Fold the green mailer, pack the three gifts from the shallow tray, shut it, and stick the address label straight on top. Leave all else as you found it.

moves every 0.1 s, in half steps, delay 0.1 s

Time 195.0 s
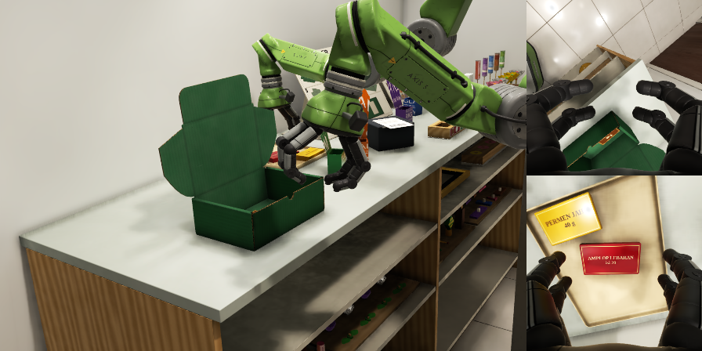C517 R504608664505600493421500439122t519431647i518569647m482569647r482431647e563554624 L514575468466594491410465476047t518531631i518469630m482469631r482531631e599557488

R500526500
hold
R502498498
R502498498500502500500
hold
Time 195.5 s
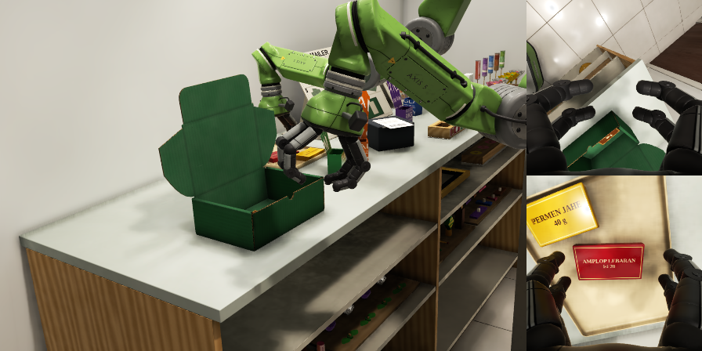C517 R504612664505600493421500439122t519431647i518569647m482569647r482431647e563555624 L514575468466594491410465476047t518531631i518469630m482469631r482531631e599557488

hold
R504508501
R504516501
R504522499
R503522497
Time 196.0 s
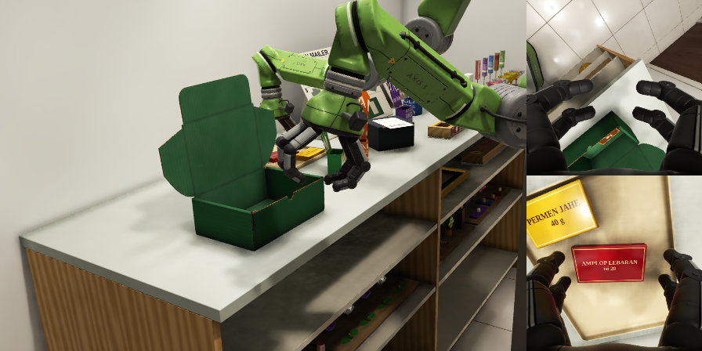C517 R504615664506600493420500440122t519431647i518569647m482569647r482431647e563556624 L514575468466594491410465476047t518531631i518469630m482469631r482531631e599557488

hold
R500502498
hold
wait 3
R504496499
hold
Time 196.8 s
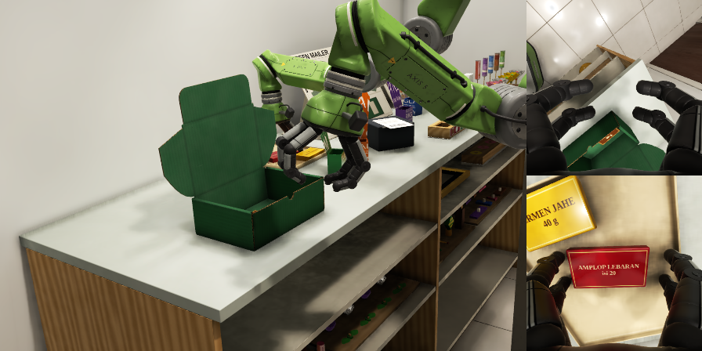C517 R504617664505600493420500440122t519431647i518569647m482569647r482431647e563556624 L514575468466594491410465476047t518531631i518469630m482469631r482531631e599557488

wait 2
Rt500505500i500495500m500495500r500505500
hold
Rt500504500m500496500r500505500
Rt500502500i500496500m500496500r500505500
Rt500502500i500496500m500496500r500505500
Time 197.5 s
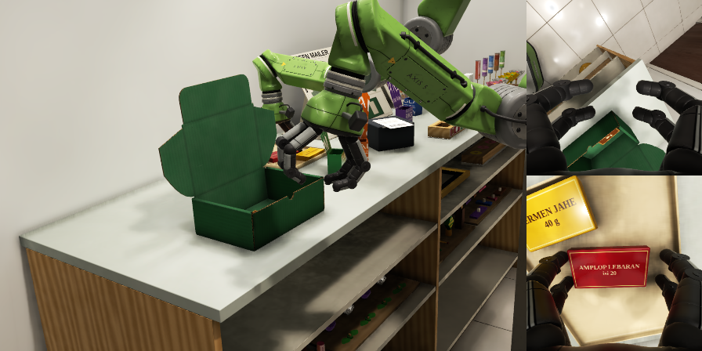C517 R504617664505600493420500440111t519436647i518563647m482564647r482437647e563556624 L514575468466594491410465476047t518531631i518469630m482469631r482531631e599557488

Rt500502500i500496500m500496500r500505500
Rt500503500i500496500m500496500r500505500
Rt500503500i500496500m500496500r500505500
Rt500503500i500496500m500496500r500505500
Rt500503500i500496500m500496500r500505500
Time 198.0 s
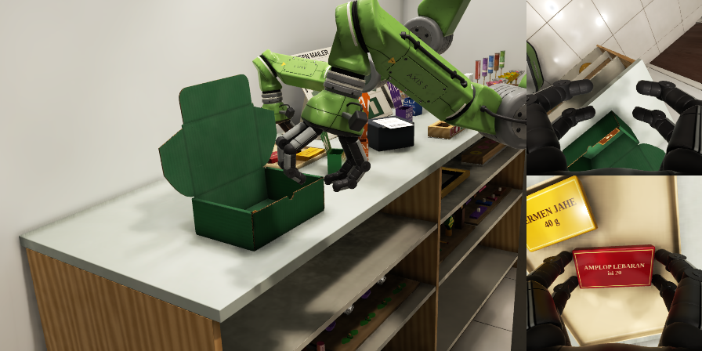C517 R504617664505600493420500440100t519441647i518557647m482558647r482444646e563556624 L514575468466594491410465476047t518531631i518469630m482469631r482531631e599557488

Rt500503500i500496500m500501500r500501500
Rt500503500i500501500m500501500
Rt500499499i500499500m500499500r500502500
Rt500506500i500488501m500487501r500513501
Rt500513500i500476500m500476500r500523500
Rt500519501i500470499m500470500r500531499
Ri500472499m500472499
hold
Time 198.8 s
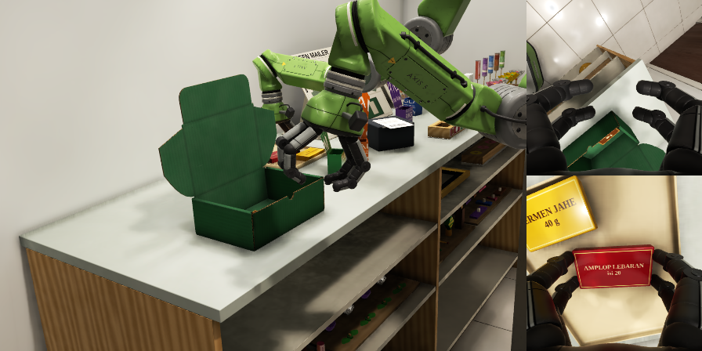C517 R504617664505600493420500440093t519445647i518554647m482555647r482446647e563556624 L514575468466594491410465476047t518531631i518469630m482469631r482531631e599557488

Rt500518500
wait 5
R502488498
R502468498
R502444498
R502426498
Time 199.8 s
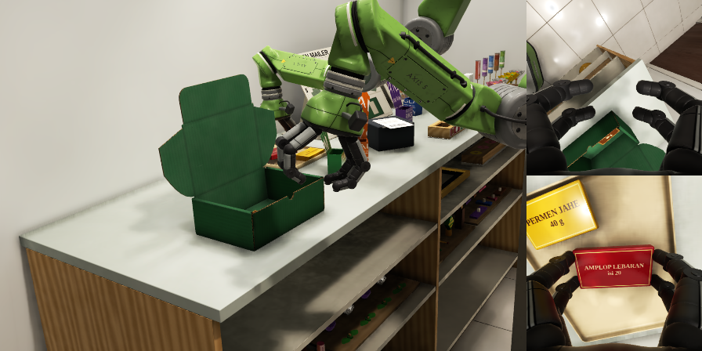C517 R504611664505600493420500440092t519445647i518554647m482555647r482446647e563555624 L514575468466594491410465476047t518531631i518469630m482469631r482531631e599557488

R500434498
R500462498
hold
hold
R502498498
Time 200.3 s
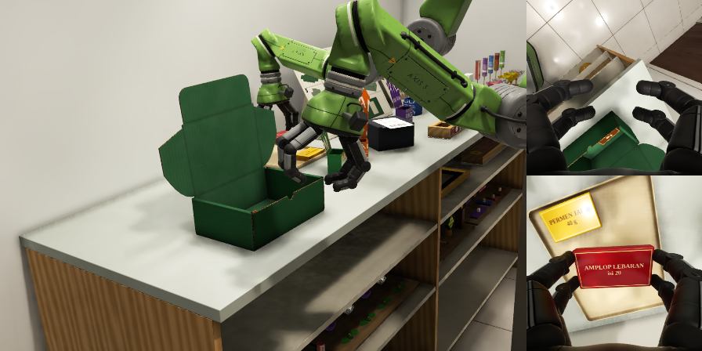C517 R504603664505600493420500440092t519445647i518554647m482555647r482446647e563552625 L514575468466594491410465476047t518531631i518469630m482469631r482531631e599557488

R505474487503498505500
R509432467506498511500
R512402455509498516500
R514396454510496519500
R514398452510496519500
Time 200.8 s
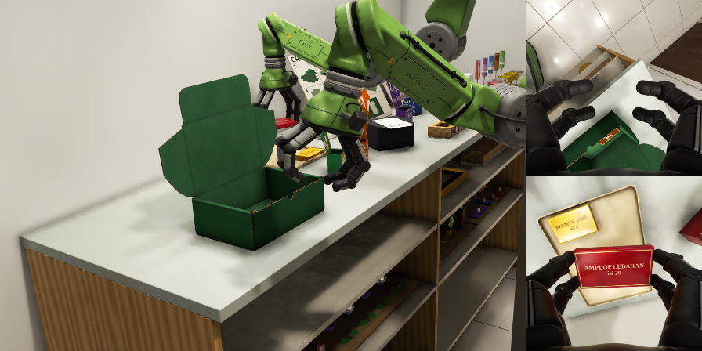C517 R505586657495600499422495438092t519445647i518554647m482555647r482446647e569552618 L514575468466594491410465476047t518531631i518469630m482469631r482531631e599557488

R513398448510496519500
R510402443508496518500
R506406434506496518500
R500420422503496517500
R495438407499494516500
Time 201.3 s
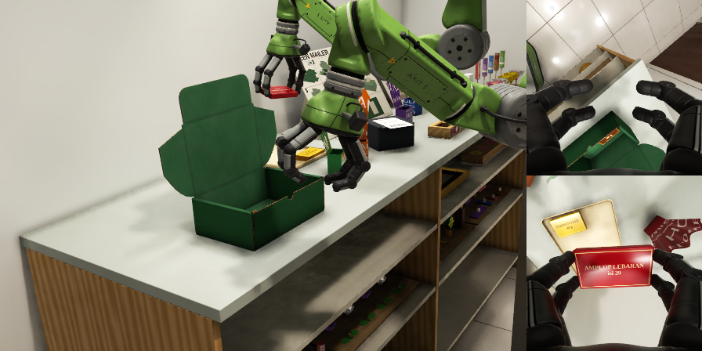C517 R506563641477597506425487435092t519445647i518554647m482555647r482446647e576546608 L514575468466594491410465476047t518531631i518469630m482469631r482531631e599557488

R493456398497492514500
R492470396495492513500
R492478396493492513500
R494480392493492513500e526494463 Le498502500
R503488390493490513500e534500464
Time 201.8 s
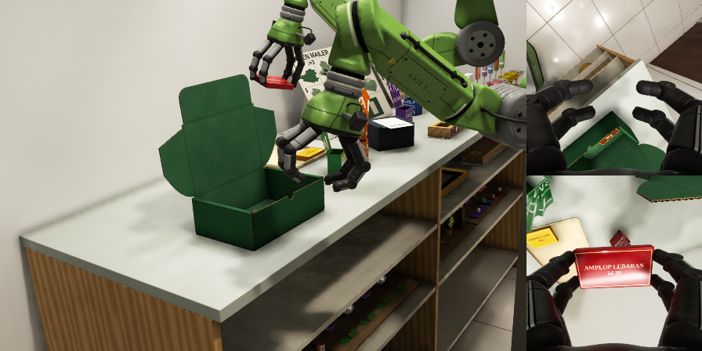C517 R503555615466594502432476431092t519445647i518554647m482555647r482446647e582546599 L514575468466594491410465476047t518531631i518469630m482469631r482531631e599557488

R517500391493488513500e542520468
R532522398494488511500 Le502496500
R544536409494488507500
R541550413496488501500e553536483
R526554409495488493500
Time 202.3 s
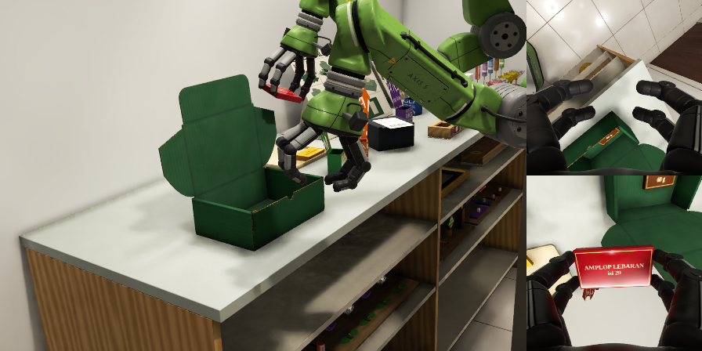C517 R510561589459591494441468426092t519445647i518554647m482555647r482446647e594554592 L514575468466594491410465475047t518531631i518469630m482469631r482531631e599557488

R499556408497490485500
R475552409499494477500
R460550410502498474500
R452546410502498472500
R450544410502498472500
